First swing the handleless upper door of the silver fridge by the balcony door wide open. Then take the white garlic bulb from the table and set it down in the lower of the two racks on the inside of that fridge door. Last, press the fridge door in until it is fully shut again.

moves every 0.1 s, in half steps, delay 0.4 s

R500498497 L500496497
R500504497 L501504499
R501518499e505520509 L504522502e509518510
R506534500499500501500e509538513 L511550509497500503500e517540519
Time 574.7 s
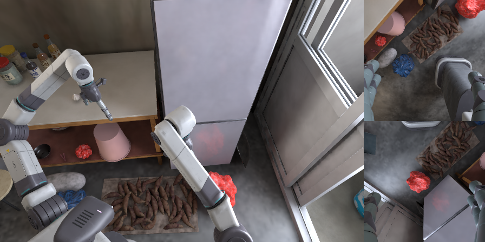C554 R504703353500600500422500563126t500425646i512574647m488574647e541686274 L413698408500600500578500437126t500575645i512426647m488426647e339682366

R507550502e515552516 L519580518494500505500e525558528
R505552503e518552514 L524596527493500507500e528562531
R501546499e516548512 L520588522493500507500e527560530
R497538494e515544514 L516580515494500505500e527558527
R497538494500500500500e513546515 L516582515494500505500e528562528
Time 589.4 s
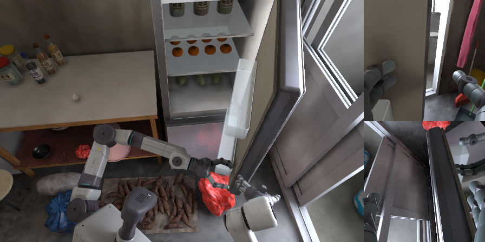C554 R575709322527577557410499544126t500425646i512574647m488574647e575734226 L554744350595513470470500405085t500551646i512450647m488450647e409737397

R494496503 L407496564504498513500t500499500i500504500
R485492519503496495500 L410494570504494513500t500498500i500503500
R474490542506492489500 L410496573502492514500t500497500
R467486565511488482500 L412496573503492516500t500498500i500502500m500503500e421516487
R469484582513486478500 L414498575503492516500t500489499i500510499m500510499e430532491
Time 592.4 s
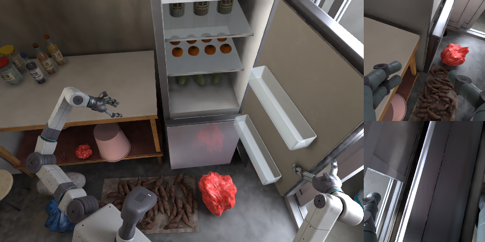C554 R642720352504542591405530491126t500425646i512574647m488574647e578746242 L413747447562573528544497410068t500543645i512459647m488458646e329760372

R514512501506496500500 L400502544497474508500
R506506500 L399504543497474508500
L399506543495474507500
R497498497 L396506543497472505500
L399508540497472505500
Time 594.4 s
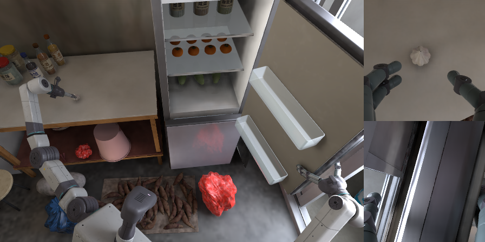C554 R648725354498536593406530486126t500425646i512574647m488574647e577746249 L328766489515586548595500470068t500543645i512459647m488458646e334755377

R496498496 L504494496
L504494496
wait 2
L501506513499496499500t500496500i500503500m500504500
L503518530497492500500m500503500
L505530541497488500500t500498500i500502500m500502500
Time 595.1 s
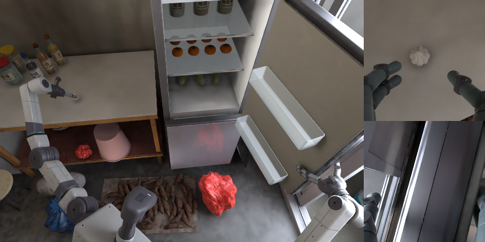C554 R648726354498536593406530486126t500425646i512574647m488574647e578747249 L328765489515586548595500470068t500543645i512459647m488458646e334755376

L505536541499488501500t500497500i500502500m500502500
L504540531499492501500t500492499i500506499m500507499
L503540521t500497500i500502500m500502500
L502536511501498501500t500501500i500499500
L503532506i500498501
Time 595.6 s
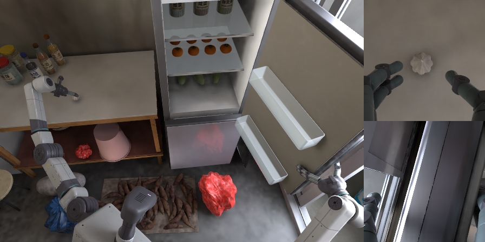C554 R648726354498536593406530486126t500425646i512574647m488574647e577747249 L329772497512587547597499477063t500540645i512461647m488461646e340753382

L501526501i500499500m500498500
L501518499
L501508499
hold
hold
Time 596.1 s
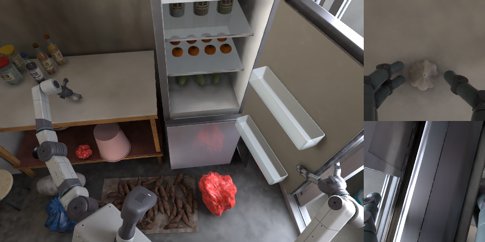C554 R648725354498536593406530486126t500425646i512574647m488574647e578747249 L329782501510587547598500479059t500538645i512462647m488463646e342755384

Lt500497500i500503500m500503500
Lt500492500i500508500m500508500
Lt500488500i500512500m500512500
Lt500488500i500512500m500512500
Lt500489500i500511500m500512500
Lt500498500i500502500m500501500
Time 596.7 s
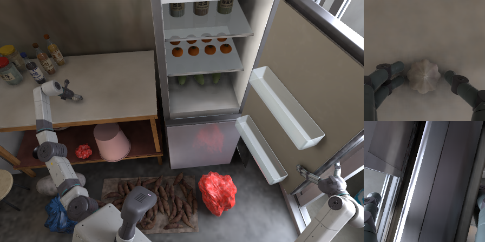C554 R648726354498536593406530486126t500425646i512574647m488574647e578747249 L329784501510587548598500479055t500536645i512465647m488464646e341756383

Lt500494498i500506498m500501499
Lt500489496i500510497m500504498
L502494496t500488496i500510497m500506498
L502482496t500487496i500513496m500509498
L500468494i500514496
L500452492t500492498i500511498m500505499
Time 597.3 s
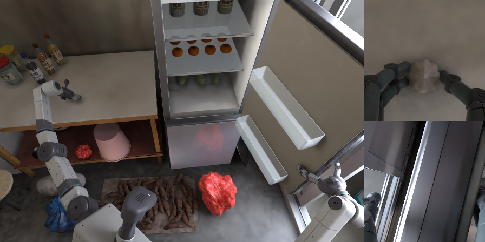C554 R648726354498536593406530486126t500425646i512574647m488574647e578747249 L329784501510587548598500479038t500528646i512472647m488474646e341756383

L499438487t500491498i500510498
L496428477
L494430473
L497456479
hold
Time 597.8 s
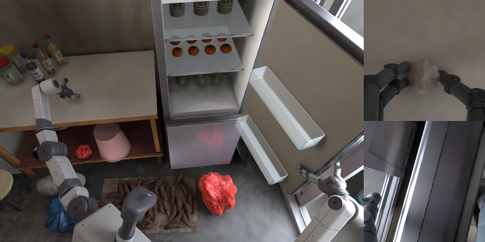C554 R648726354498536593406530486126t500425646i512574647m488574647e578747249 L329777500511587548598500479036t500527645i512472647m488476646e343752384

R499500499500498500500 L500496497
hold
hold
R497496494
hold
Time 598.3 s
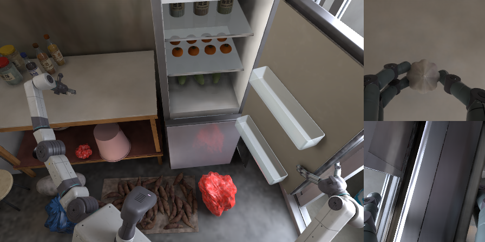C554 R648725354498536593406530486126t500425646i512574647m488574647e578747249 L328767497510587548598500479036t500527645i512472647m488476646e342750383

L513490494500504500500
L536482489497508500500
L563472484494514503500
L585464480493520504500
L602460479491524502500e525484513
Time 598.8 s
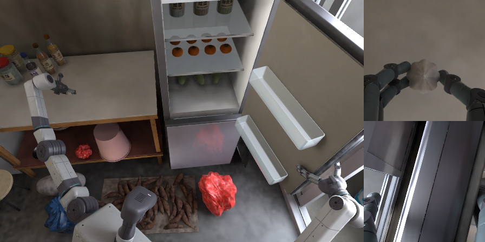C554 R648726354497536593406530485126t500425646i512574647m488574647e577746250 L328767497510587548598500479036t500527645i512472647m488476646e342750383

L608462476491526502500e529482514
L608464473493526501500t500489497i500511497e526486514
L605468473493524501500t500488497i500512497m500506499e530490516
L608464473494526503500t500489497i500511497m500505499
L608464470494526503500t500491498i500510498m500504500
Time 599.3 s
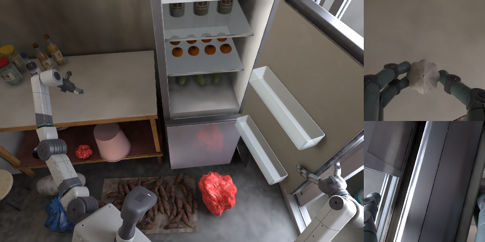C554 R648725354497536593406530485126t500425646i512574647m488574647e577746249 L349759493516590540593500463036t500527645i512472647m488476646e345748385

R493498493501498501500 L607466466494524503500
R484498491503492503500 L605468465494524503500m500504499
R475498487503488506500 L604468463497526503500
R473496484503486506500 L603468462497524503500
R473498484501484504500e497492508 L603470459499524501500
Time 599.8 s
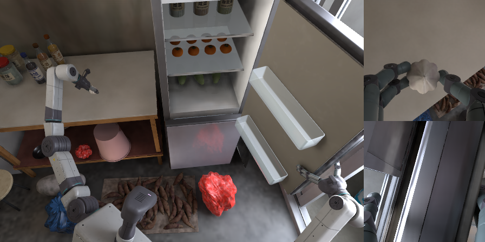C554 R648725354497536593406530485126t500425646i512574647m488574647e577746249 L377752486522593531582500443036t500527645i512472647m488475646e351745388

R471496486501484504500 L603470456499524501500
R471494486501486504500 L600472456497524500500
R470494487501486504500 L602470452497524500500
R468496488501486504500 L599472452499522501500
R468496488501486504500 L599472449499522501500e549480510
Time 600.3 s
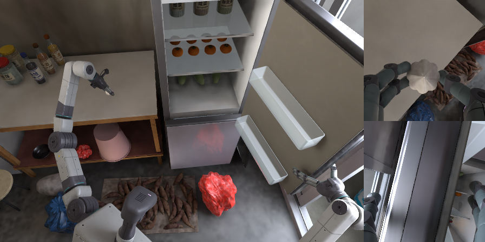C554 R642726351486534593407527476126t500425646i512574647m488574647e578747248 L402745478525594524569500428036t500527645i512473647m488475646e358743391

R468494488500486503500 L598476447499522501500
R465492488500486503500 L598474444500524500500
R461492487500484503500 L597478443500524500500
R460490485499484501500 L595478441500522500500
R453488483499482501500 L595478439500522500500
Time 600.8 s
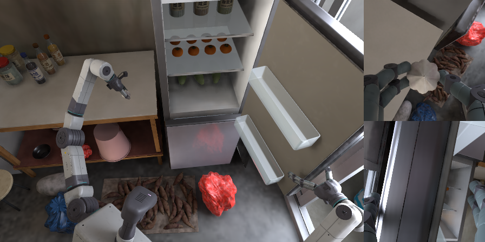C554 R634725348472532590410523464126t500424645i512574647m488574647e578748246 L431738465528595516551500414036t500527645i512473647m488475646e370738395

R446486481499480501500 L593480438500522500500
R440484481499480499500 L594482437501522499500
R437480481497482497500t500501501e500498492 L594484437501520499500
R437480481497482497500 L593486438500520497500
R437478481499482496500t500502501 L594488437500520497500
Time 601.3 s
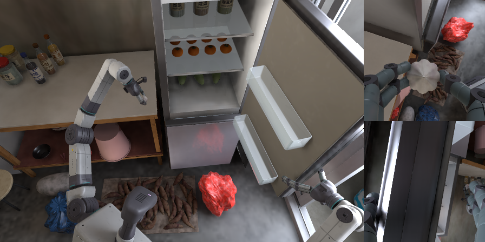C554 R624723345459532585415521451126t500424645i512574647m488574647e578749244 L456733450530595511533500406036t500527645i512473647m488475646e383735397

R440480484499484496500 L594492440500520497500
R441480485499486496500t500502500 L597496440500518497500
R445482487497488494500 L594498443499518496500
R450482489499490496500t500500499 L595502444499518496500
R457482491499490496500t500499500 L598506444500516494500
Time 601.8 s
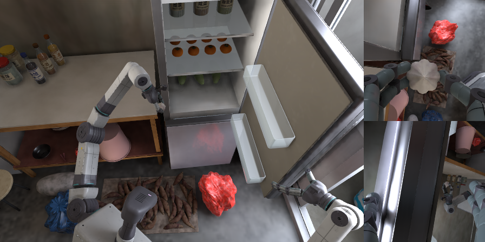C554 R610720341448535578424522439126t500424646i512574647m488574647e579750240 L479730436532595506517501401036t500527645i512472647m488475646e395732397

R465486494499492496500e498494504 L597508443499514493500
R468488497500494497500 L594508443499516493500
R473488500500496497500 L592508444499516493500
R474490501500496497500 L595512441499514493500
R479490503 L594514443499512493500
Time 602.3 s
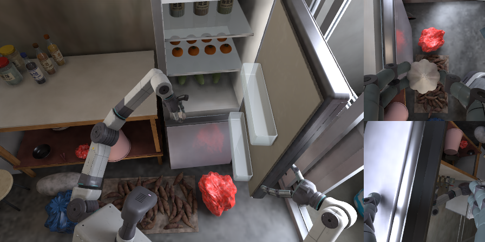C554 R596715337441538571432524431126t500425645i512574647m488574647e579750237 L508731420536593500499500400036t500527645i512473647m488475646e417731393

R483492502501498499500t500501500 L590518441500512492500t500490497
L590520438499512490500
L587522441499510490500t500489497i500511497m500505499
L587524441499510490500t500491497i500510497m500504499
L572522449499508493500t500490497i500511497
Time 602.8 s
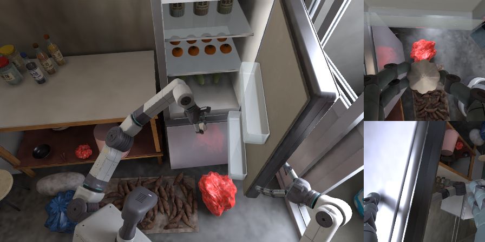C554 R591714338440539569435525429126t500424646i512574647m488574647e579750237 L534735405540591494486499401036t500527645i512472647m488475646e435731385

L549516462499506493500t500489497i500512497m500505499
L527508476t500490497i500511497m500504499
L508502490i500510498
hold
hold
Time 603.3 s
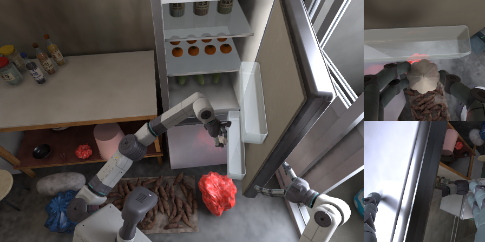C554 R590714337439539569435526429126t500425645i512574647m488574647e579750237 L556741391545589489477499403036t500527645i512473647m488475646e449733375

L496498498
hold
R496496501
hold
hold
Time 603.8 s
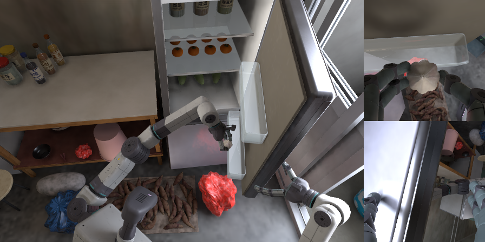C554 R590714338439539569435526429126t500425645i512574647m488574647e579750237 L559742389547588488477500403036t500527645i512472647m488475646e450733374

hold
L515502484
L536512468500498497500
L552526456
L549536462500498500500
L537548472500498503500
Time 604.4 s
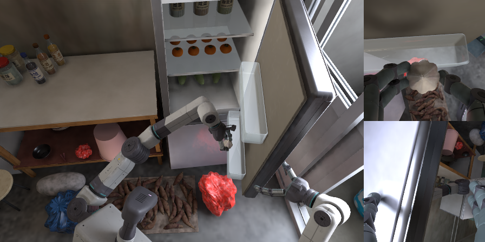C554 R590713338439539569435526429126t500425645i512574647m488574647e579750237 L559742389547588488477500403036t500527645i512472647m488475646e450733374

L524560484501498504500
L510564496501500504500
L503558500503500503500
L501550499503500503500
L500540497
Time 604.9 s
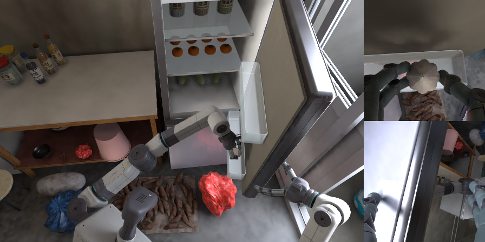C554 R590713338439539569435526429126t500425645i512574647m488574647e579750237 L572752380546588489478499402036t500527645i512472647m488475646e460736364

L499534496
L497530500
L497524500500500500500
L497520497t500493498i500508498m500503499
Lt500498500i500503500m500501500
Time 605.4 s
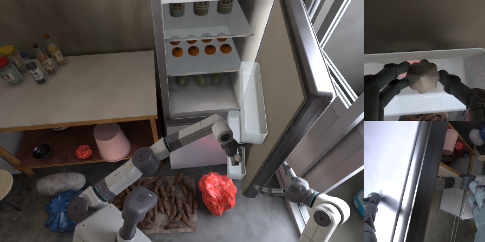C554 R590713338439539569435526429126t500425645i512574647m488574647e579750237 L574766380543590490478500402036t500527645i512472647m488475646e461743366

L495500497t500501500i500499500m500499500
L493496498500500500500t500501500
Lt500502500i500498500m500498500
Lt500502500i500498500m500497500
Lt500506500i500495500m500493500
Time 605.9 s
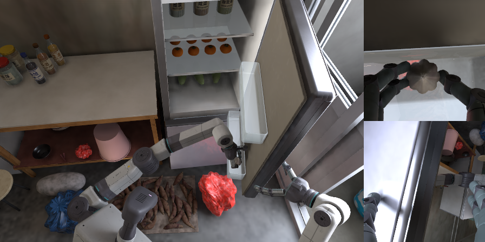C554 R590714338439539569435526429126t500425645i512574647m488574647e579750237 L575772380543590490478500402037t500527645i512472647m488475646e460745367

Lt500507500i500494500m500491500
Lt500506500
hold
Lt500502500
hold
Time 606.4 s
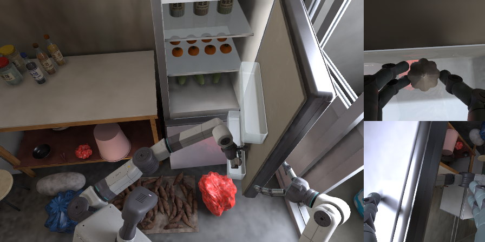C554 R590713338439539569435526429126t500425645i512574647m488574647e579750237 L575772380543590490478500402046t500532645i512468647m488470646e461745367

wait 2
L490478498
L486458499
L482438500500500497500
L482434500499500496500
L477424502497500494500
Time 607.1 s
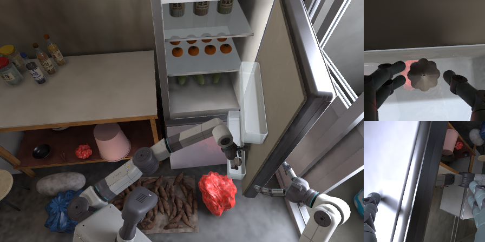C554 R590714338439539569435526429126t500425645i512574647m488574647e579750237 L575772380543590490478500402056t500537645i512464647m488464646e461745367

L474418501499500493500
L460414509499500493500
L444418518497500494500
L429426529
R494496503 L417432534497502497500
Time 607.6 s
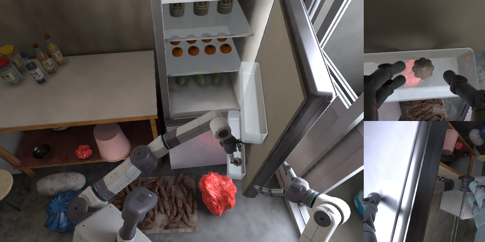C554 R590714338439539569435526429126t500425645i512574647m488574647e579750237 L572755381546588489478500402056t500537645i512464647m488464646e459738366

R479494513500498500500 L410444538499504499500
R460490528501496499500 L406450539
R441488542500492497500e497498532 L399454537499502501500
R428488549502490496500e498494540 L395458535499502501500
R419490551502488496500t500502501e496494541 L396466534
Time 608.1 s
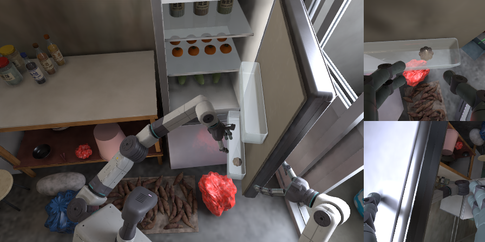C554 R590713338439539569435526429126t500425645i512574647m488574647e579750237 L556736387549586488477499403056t500537645i512464647m488464646e448732375

R414494553502486496500e495496545 L396470534500502500500
R408494556502486496500t500502501e493498549 L394474531497502500500
R402494558502486496500e491498556 L391474531
R403494563503488497500e490496558 L389478529499500499500
R410494565503490497500t500501501e487496560 L392480527e425510521
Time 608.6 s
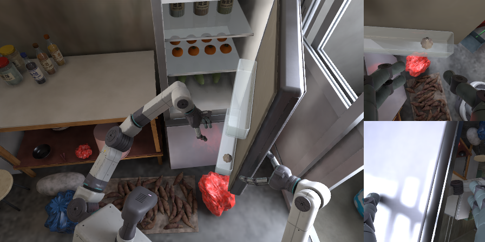C554 R574712349436540565441528424126t500424645i512574647m488574647e579749243 L530726397549586487476499403056t500537645i512464647m488464646e429731388

R420498566504494499500e485496562 L390482527499500499500
R427498571506496500500t500499500e483496561 L390482524499500499500
R436500576506498500500e478496565 L388484519500500497500
R443504580505502503500e478498565 L388488519500498497500
R447504585505504503500e474500564 L388486519499498496500
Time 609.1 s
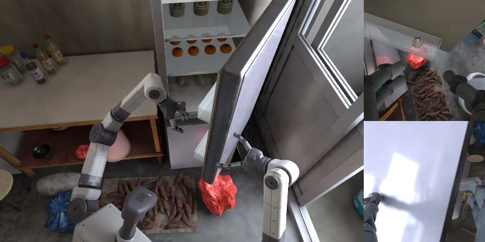C554 R551711365430541559450531419126t500426646i512574647m488574647e577747255 L503721405550585486476499403056t500537645i512464647m488464646e408734396

R450506585507506502500t500500499e471500566 L389490517497498497500
R452504584507506502500e468498563 L389490514497498494500
R453506585508506503500e465500563 L388492510499496493500
R454508584508508503500e464502562 L393496510499496496500
R456508583507508502500e460500560 L400494509499498496500
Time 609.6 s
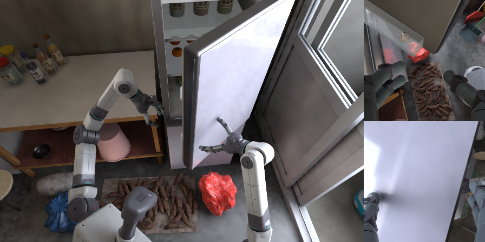C554 R536712386430537561449534421126t500425646i512574647m488574647e571746269 L474718410554583487477499403056t500537645i512464647m488464646e386739398

R459508577507510502500e462500553 L423496504499498496500
R463508576510510502500e460502552 L445496501
R468508569510510502500 L475496499
R473506562508512500500 L492496497500500500500
R476506554507512502500
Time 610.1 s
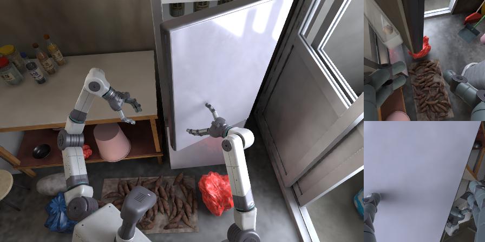C554 R522715411434531568443538427126t500425645i512574647m488574647e561745287 L445717413559580488480500402056t500537645i512464647m488464646e362746394

R479504548507510502500
R484504542507508502500
R485504537506508500500 L502496496
R487504530504508502500e475496523
R487502528504508502500
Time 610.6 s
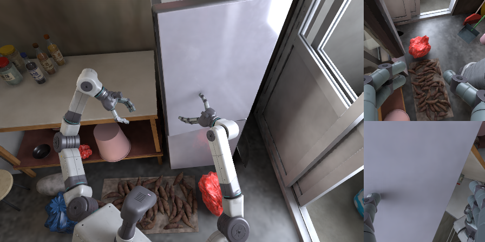C554 R515717428440525576436542435126t500425645i512574647m488574647e552745296 L441717414560579488481500402056t500537645i512464647m488464646e360747393

R490502525504508502500
R489502523504506499500
R490502519503506500500
R492502518503504500500
R494500514
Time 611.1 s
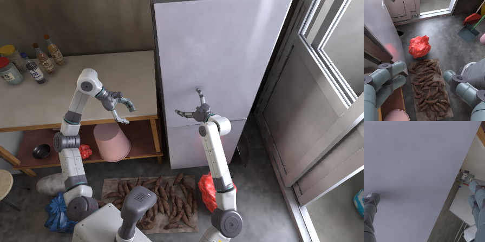C554 R512719437445522581432544441126t500425645i512574647m488574647e547744301 L441717414560579488481500402056t500537645i512464647m488464646e360747393

R494500514
R494502511500498500500t500497500
R491502508t500495499
R493502490t500494499
R498500467t500494498
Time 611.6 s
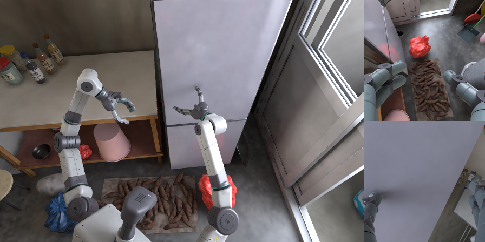C554 R511719441449519584429545446126t500429646i512574647m488574647e544744303 L442716413559579488480500402056t500537645i512464647m488464646e360747393

R506496435t500496498e550508457
R514490404t500500499e572508433
R514490393t500502500e570510429 L503490489
R511498407t500502501e554514438 L502496493
R504504445
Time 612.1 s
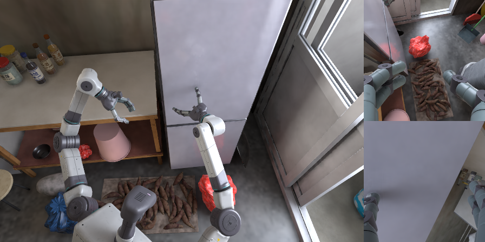C554 R510721437448520583429545445126t500423645i512574647m488574647e551746298 L441717415560579488481499402056t500537645i512464647m488464646e360747393

R498500480
hold
L500496497
hold
hold
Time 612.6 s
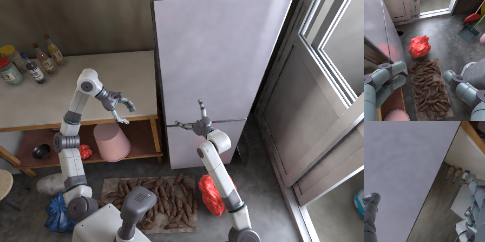C554 R513720419448520583430545445126t500425645i512574647m488574647e563747284 L441717414560579488480500402056t500537645i512464647m488464646e360746393

R502496496
R503496495 L500496494
R503496495
R503496495
hold
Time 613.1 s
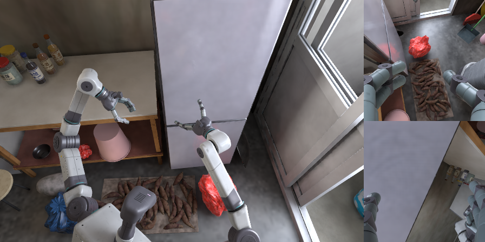C554 R513720419447520583430545445126t500425646i512574647m488574647e563747284 L442717413560579488480500402056t500537645i512464647m488464646e360746393

hold
hold
hold
hold
hold
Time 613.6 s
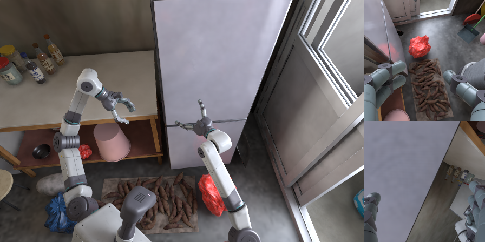C554 R514720419447520583430545444126t500425646i512574647m488574647e564747284 L441717413560579488481500402056t500537645i512464647m488464646e360746393

hold
hold
hold
hold
hold
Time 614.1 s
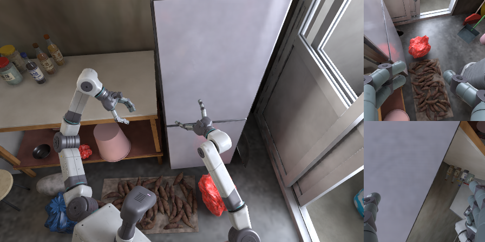C554 R514720419447520583430545444126t500425646i512574647m488574647e564747284 L441717413560579488481500402056t500537645i512464647m488464646e360746393

done
